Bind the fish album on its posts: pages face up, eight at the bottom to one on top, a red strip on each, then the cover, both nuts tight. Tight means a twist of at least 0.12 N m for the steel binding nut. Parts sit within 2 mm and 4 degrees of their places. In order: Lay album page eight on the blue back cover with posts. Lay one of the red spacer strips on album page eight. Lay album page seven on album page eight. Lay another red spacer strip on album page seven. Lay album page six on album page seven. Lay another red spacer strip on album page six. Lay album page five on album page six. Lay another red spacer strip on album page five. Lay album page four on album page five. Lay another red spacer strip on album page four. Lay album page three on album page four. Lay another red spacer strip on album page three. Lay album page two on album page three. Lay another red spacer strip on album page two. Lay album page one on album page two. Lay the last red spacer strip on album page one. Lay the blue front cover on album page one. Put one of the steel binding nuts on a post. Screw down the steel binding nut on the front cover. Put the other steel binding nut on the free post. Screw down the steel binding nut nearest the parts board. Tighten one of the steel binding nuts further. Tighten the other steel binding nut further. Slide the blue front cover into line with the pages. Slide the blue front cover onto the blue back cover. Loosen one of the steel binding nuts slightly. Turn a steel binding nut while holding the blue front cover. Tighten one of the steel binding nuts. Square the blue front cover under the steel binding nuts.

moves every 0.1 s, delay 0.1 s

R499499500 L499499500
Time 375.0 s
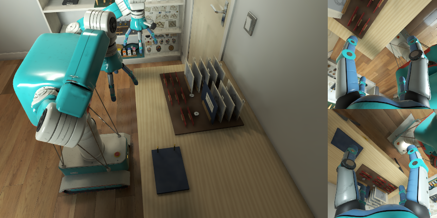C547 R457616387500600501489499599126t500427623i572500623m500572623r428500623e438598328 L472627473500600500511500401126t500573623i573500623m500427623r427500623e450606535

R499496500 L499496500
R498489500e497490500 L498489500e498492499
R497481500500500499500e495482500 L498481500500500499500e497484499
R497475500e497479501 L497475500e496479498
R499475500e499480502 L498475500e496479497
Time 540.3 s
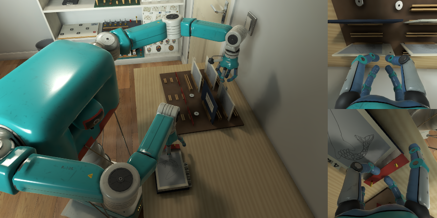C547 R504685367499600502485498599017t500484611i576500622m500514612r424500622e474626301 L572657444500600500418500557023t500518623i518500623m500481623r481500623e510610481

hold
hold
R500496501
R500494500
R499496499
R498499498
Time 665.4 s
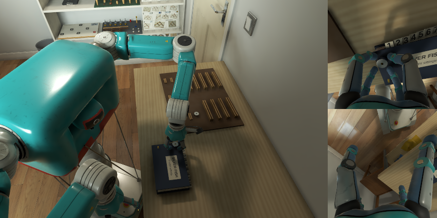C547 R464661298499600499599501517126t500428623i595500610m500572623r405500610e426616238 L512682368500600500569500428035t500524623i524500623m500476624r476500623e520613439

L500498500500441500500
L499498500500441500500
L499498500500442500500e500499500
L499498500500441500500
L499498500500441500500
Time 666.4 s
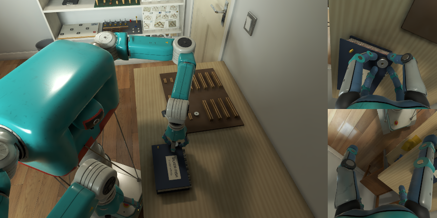C547 R464661297499600499599501517126t500428623i595500610m500572623r405500610e426616238 L512682368501600500514500599035t500524623i524500623m500476624r476500623e520616440

L500497500500441500500
L499498500500441500500
L499499500500442500500
L499498500500441500500e500502501
L499498501500441500500
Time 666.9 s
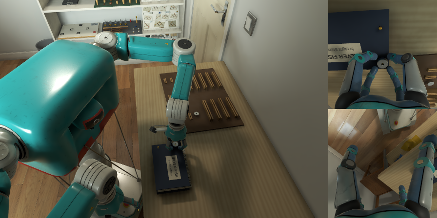C547 R464661297499600499599501517126t500428623i595500610m500572623r405500610e426616238 L512682368500600500417500556035t500524623i524500623m500476624r476500623e520618440

L500498501500441500500
L499499500500441500500t500495500i496500500m500505500r504500500
L499498500500442500500i495500500m500506500r505500500e500501500
L499497500500446500500t500494500i495500500m500506500r505500500
L499498500500466499500t500494500i495500500m500506500r505500500
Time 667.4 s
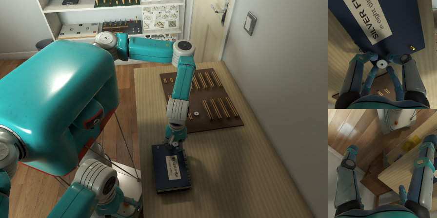C547 R464661298499600499599501517126t500428623i595500610m500572623r405500610e426616238 L512682368500600500414500449029t500521623i521500623m500479624r479500623e520620440

L499499500500488499500t500494500i495500500m500506500r505500500
L499499500500498500500t500498500i495500500m500502499r505500500
L500499500500504500500t500496498i496500498m500507497r504500498
L500499501500525500500t500491495i488500494m500515492r511500494
L499499501500547500500t500486492i481500489m500522488r519500489
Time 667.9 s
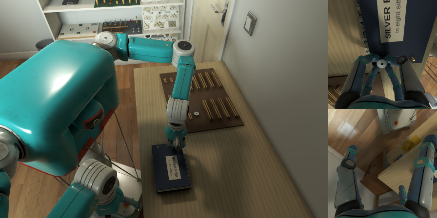C547 R464661298499600499599501517126t500428623i595500610m500572623r405500610e426616238 L512682368500600500432500427022t500517624i518500624m500481624r483500624e520620440

L499498500500557500500t500484491i479500488m500524487r521500488
L500498500500559500500t500485492e500495499
L500498500499559500500
L500498500499559500500
L499498500500559500500
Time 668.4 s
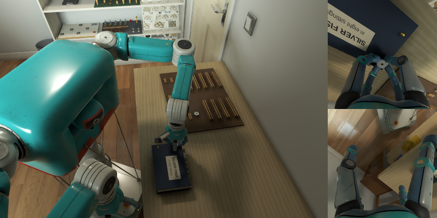C547 R464661297499600499599501517126t500428623i595500610m500572623r405500610e426616238 L512682368500600500402500520019t500515623i516500623m500483623r484500623e520619440

L499498499500559500500e501492499
L499498499500559500500
L499498499500559500500
L499498499500559500500
L499498499500559500500
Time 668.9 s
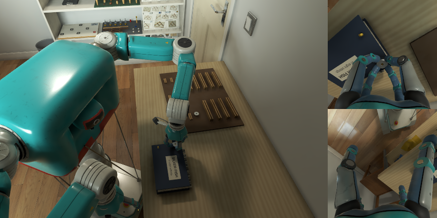C547 R464661298499600499599501517126t500428623i595500610m500572623r405500610e426616238 L512682368500600500476500597019t500515623i516500623m500483623r484500623e520616440

L499498499500559500500e500495499
L498498499500559500500
L498498499499559500500
L498498500499559500500
L498498500500559500500e500496499
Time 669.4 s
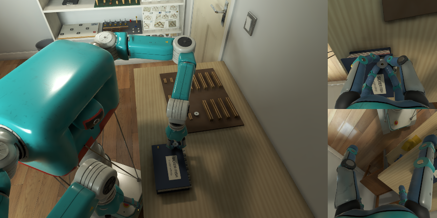C547 R464661298499600499599501517126t500428623i595500610m500572623r405500610e426616238 L512682368500600500577500564019t500516623i516500623m500483623r484500623e520615439

L498498500500558500500
L498498500500559500500
L498498500500559500500
L498498500500559500500e500496498
L498498500500559500500
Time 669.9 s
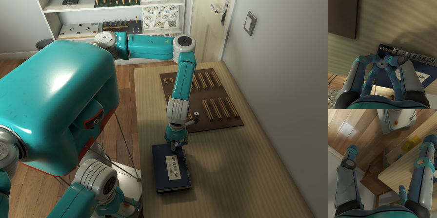C547 R464661297499600499599501517126t500428623i595500610m500572623r405500610e426616238 L512682368500600500591500458019t500515623i516500623m500483623r484500623e520614439

L498498500500559500500
L498498500500555500500
L499498501500534500500
L499498501500512500500
hold
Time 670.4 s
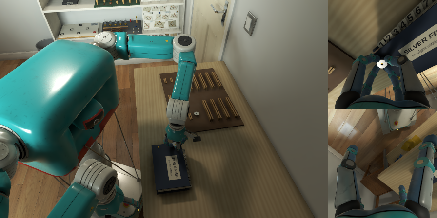C547 R464661297499600499599501517126t500428623i595500610m500572623r405500610e426616238 L512682368500600500518500402019t500515623i516500623m500483623r484500623e520613439

hold
Lt500488494i485500492m500517491r515500492
Lt500496498i495500498m500506498r505500498
Lt500501500i501500500m500499500r499500500
Lt500502500i502500500m500498500r498500500
Lt500503500i503500500m500497500r497500500
L499498500t500504500i504500500m500496500r496500500
Lt500506500i506500500m500494500r494500500
